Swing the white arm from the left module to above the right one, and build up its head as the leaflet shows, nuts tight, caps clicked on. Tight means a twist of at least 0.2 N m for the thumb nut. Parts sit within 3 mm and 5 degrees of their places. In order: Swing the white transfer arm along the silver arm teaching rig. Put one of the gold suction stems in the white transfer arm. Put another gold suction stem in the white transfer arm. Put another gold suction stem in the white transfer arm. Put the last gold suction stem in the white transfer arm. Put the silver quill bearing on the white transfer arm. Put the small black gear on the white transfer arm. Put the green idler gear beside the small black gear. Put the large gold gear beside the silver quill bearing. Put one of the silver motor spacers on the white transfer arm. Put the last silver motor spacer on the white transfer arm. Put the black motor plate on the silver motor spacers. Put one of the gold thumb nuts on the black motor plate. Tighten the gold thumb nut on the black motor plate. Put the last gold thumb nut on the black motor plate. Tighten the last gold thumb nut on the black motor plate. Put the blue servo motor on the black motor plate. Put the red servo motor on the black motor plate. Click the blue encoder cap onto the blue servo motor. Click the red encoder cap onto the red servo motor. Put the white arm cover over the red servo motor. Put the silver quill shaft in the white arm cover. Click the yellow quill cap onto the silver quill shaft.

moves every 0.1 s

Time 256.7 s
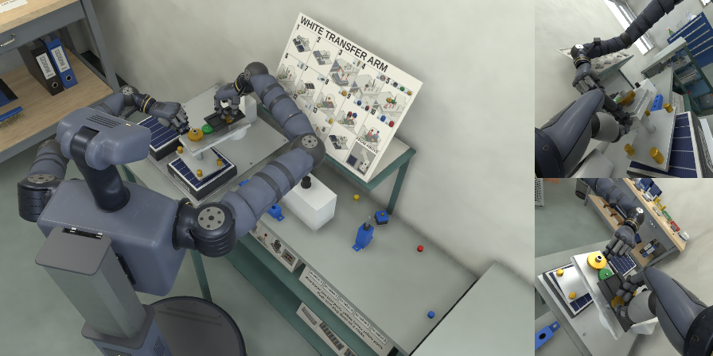C551 R463777537500600501411499546012t514532625i524560625m506558624r490540566l479539559e523738460 L425795534556580478426560529000t511461624i522456623m506450625r490459561l478460555e330778496

R501505498499537499500t500501500m500504502e512468483
R502505498499543500500m500504502
R501506499500542500500t502501500m500504502
R501506499500541500500
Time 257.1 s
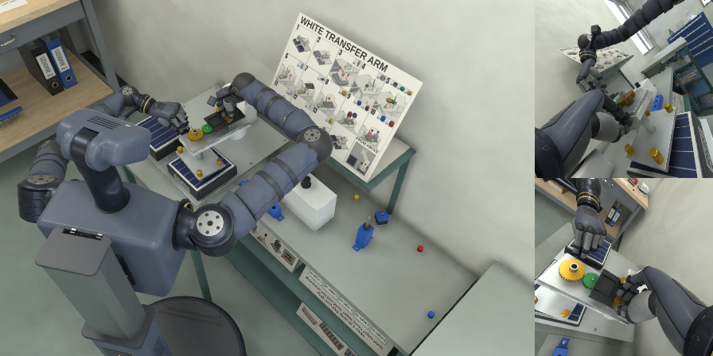C551 R463777537500600500453500588012t514533625i524560625m506559624r490540566l479539559e527726454 L425795534556580478426560529000t511461624i522456623m506450625r490459561l478460555e330778497

R501506498500541500500m500504503e490473502
R501506499500542500500m500504503e484474507
R501506499499545499500m500504503e478480514
R501506499499552499500t502500499m500505503e470486522
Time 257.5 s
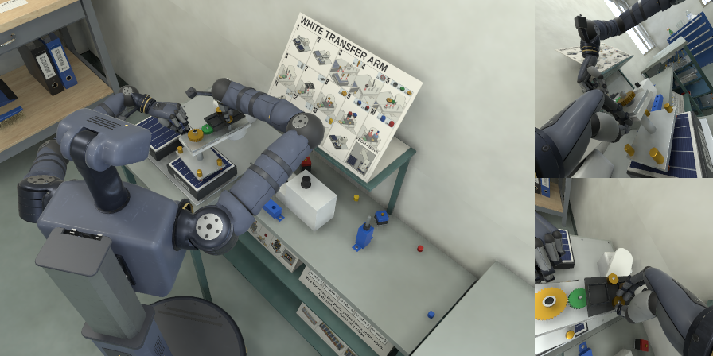C551 R464777537500600500515500599012t515533624i524560625m506560624r490540566l479539559e521716457 L425795534556580478426560529000t511461624i522456623m506450625r490459561l478460555e330778497

R501506499500557500500e461487527
R501506499500559500500m501505504e456492529
R501506499500559499500t500499501e452497529
R501506499500559499500t499499501e452504528
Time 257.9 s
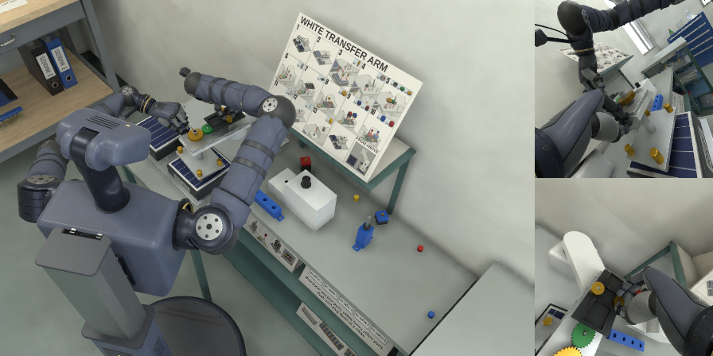C551 R464777537500600501585500553013t516533624i524560625m507560625r490540566l479539559e503712468 L425795534556580478426560529000t511461624i522456623m506450625r490459561l478460555e330778497

R501506498500550499500e460508522
R500506498499528500500m500505503
hold
R501506499500501500500
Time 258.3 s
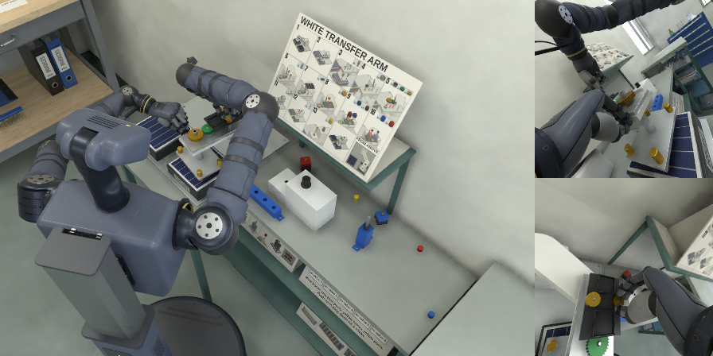C551 R463777537500600500598500520013t515532625i524560625m507561625r490540566l479539559e493714474 L425795534556580478426560529000t511461624i522456623m506450625r490459561l478460555e330778496

hold
hold
R502502499500476500500
R502498500500452500500m499505503
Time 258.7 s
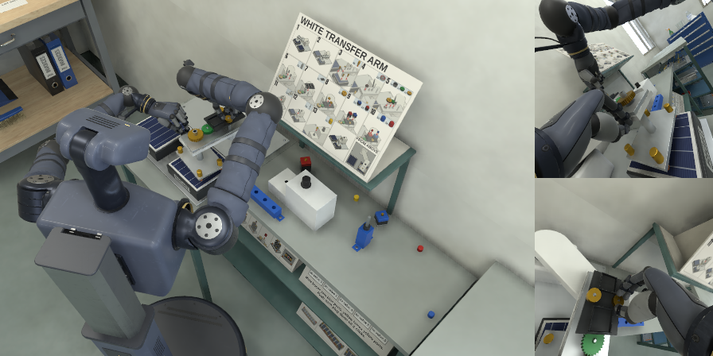C551 R463777537500600499591500543013t515532625i524561625m506561626r490540566l479539559e495713473 L425795534556580478426561529000t511461624i522456623m506450625r490459561l478460555e330778496

R502498500501442501500m500505503e547494473
R502499500501441501500
R501499499501441501500m500503501e547507470
R501499499501442501500m500497498
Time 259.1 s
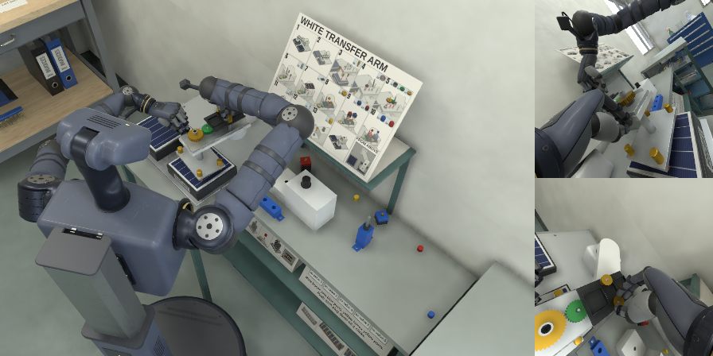C551 R463777537500600498527501596016t515532625i524561625m506565628r490540566l479539559e515713461 L425795534556580478426560529000t511461624i522456623m506450625r490459561l478460555e330778496

R501499499501448501500m500496497e531510476
R501499499502454501500m500496498
R500499500502457501500
R501499500501459500500
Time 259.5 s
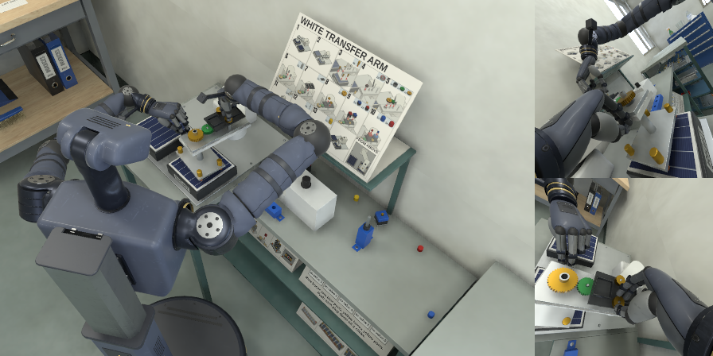C551 R463777537500600499461501592013t515532625i524561625m506561626r490540566l479539559e525720454 L425795534556580478426560529000t511461624i522456623m506450625r490459561l478460555e330778496

R501499500501460500500
R500501500501459501500e502540509
R501505500500456501500e494554517
R502509499500455500500e485551521
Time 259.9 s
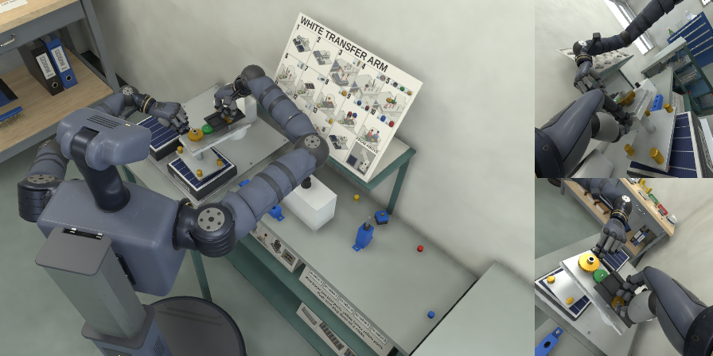C551 R464777537500600500415500552013t515532625i524561625m506560625r490540566l479539559e525736458 L425795534556580478426560529000t511461624i522456623m506450625r490459561l478460555e330778496

R501507499500483500500e493527508 Lt500496499e500503500
R500506498500520499500
R501506498500541499500t500501500m501503501
R502506498500545500500
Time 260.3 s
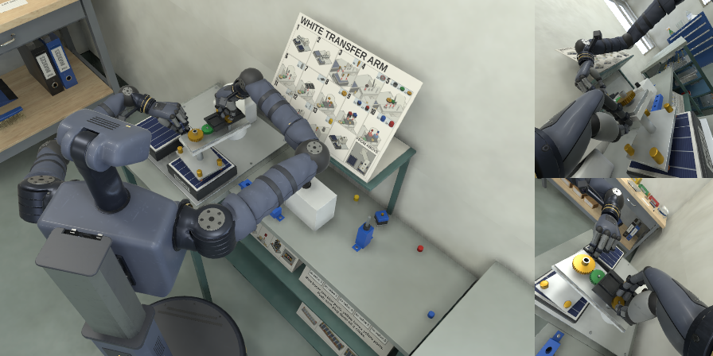C551 R464777537500600501432500574013t514533624i524561625m506560624r490540566l479539559e526740457 L425795534556580478426560529000t511461624i522456623m506450625r490459561l478460555e330779497

R501506498499544500500m501502502
R500506499499545499500e498478500
R500506498500546499500t502500500m500501502
R500506498500548499500t502500500
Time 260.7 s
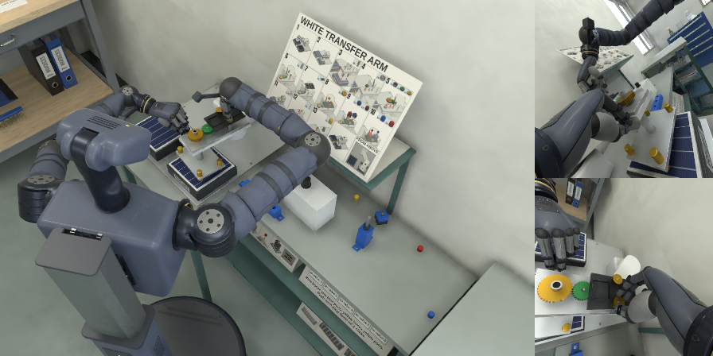C551 R464777537500600500492500600013t515533624i524561625m507561625r490540566l479539559e526732456 L425795534556580478426560529000t511461624i522456623m506450625r490459561l478460555e330779497

R501506498500553500500
R501506499500557500500m499501502e467490528
R500506499499559500500e459490531 Lt500497499
R500506499499559499500t499499500e454494531
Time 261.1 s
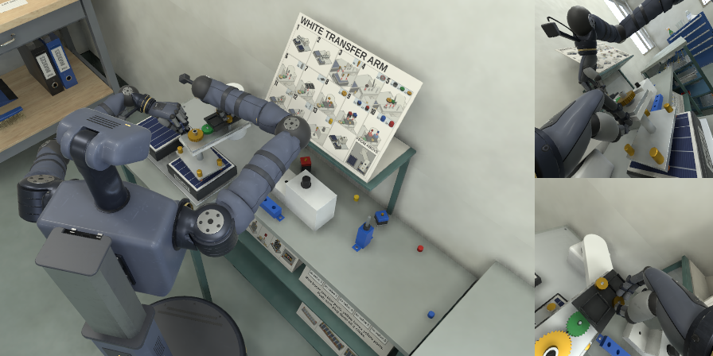C551 R464777537499600500568501573012t516533624i524561625m506561624r490540566l479539559e514728467 L425795534556580478426560529000t511461624i522456623m506450625r490459561l478460555e330778496

R500506498499559499500m500502503e449484527
R500505498500548499500t499500500e455473517
R500500499500507499500e488475499
R500497499500465500500
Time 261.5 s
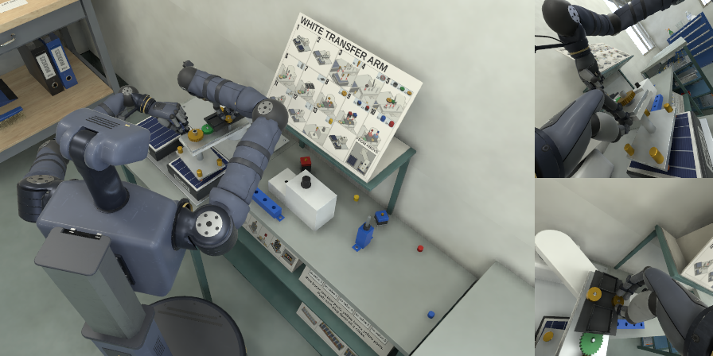C551 R463777537500600499590501544013t515533624i524561625m506561626r490540566l479539559e499719473 L425795534556580478426561529000t511461624i522456623m506450625r490459561l478460555e330779496

R502498500501445500500
R502499500501441500500
R501499500501441501500
R500499499501442501500m501501500e539512471
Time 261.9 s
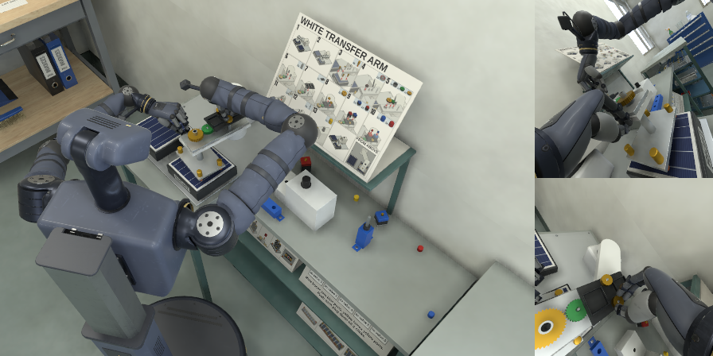C551 R463777537500600499525501597013t515533624i524561625m506562627r490540566l479539559e517722462 L425795534556580478426560529000t511461624i522456623m506450625r490459561l478460555e330779496

R501499499501446500500
R501500499501451501500
R500499500501455501500m500499499
R500499500501457501500
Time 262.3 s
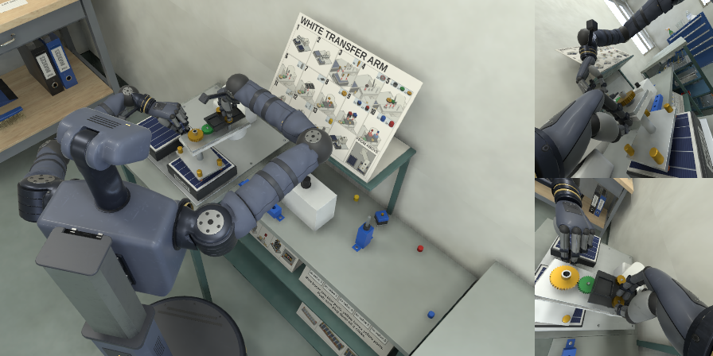C551 R463776537501600499456501590013t515533624i524561625m507561626r490540566l479539559e526728455 L425795534556580478426560529000t511461624i522456623m506450625r490459561l478460555e330778496

R501500500501458501500
R501503500501456501500
R500506500501454500500
R500507500501464500500
